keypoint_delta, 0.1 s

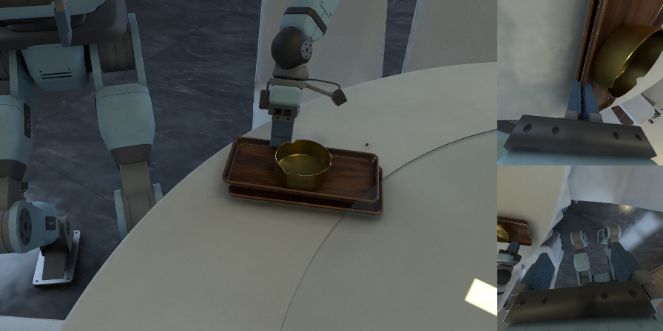R -292 335 653, 0 100 0, -98 0 -18, 94. L 68 635 816, -10 85 -52, -15 -53 -84, 4. Camera 678, 1 65 76, 100 -1 0

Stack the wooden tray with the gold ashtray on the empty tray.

R500500500 L505500497502501502501496494
